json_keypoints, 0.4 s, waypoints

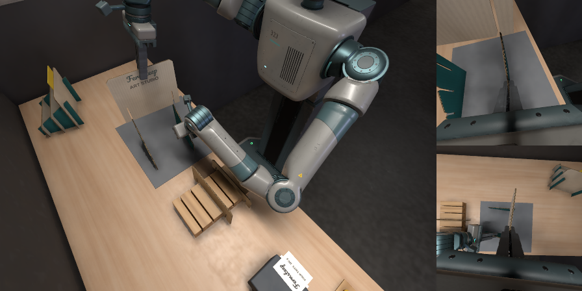R 566 -217 334, 21 -2 -98, -11 -99 -1, 3. L 493 -136 65, -6 -57 -82, -99 11 0, 3. Base. Camera 743 389 773, -36 -44 -82, -78 62 1
{"right": {"points": [540.5, -214.8, 451.0, 567.3, -205.7, 333.9, 564.7, -228.4, 333.8]}, "left": {"points": [500.3, -68.0, 163.4, 481.3, -134.7, 64.8, 504.3, -137.3, 64.8]}, "base": [0.0, 0.0, 0.000]}

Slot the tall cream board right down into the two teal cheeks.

{"right": {"points": [538.5, -214.3, 366.8, 565.2, -206.6, 249.6, 562.9, -226.5, 249.5]}, "left": {"points": [500.5, -67.8, 159.3, 482.9, -134.8, 60.8, 503.1, -137.0, 60.8]}, "base": [0.1, 0.0, 0.000]}
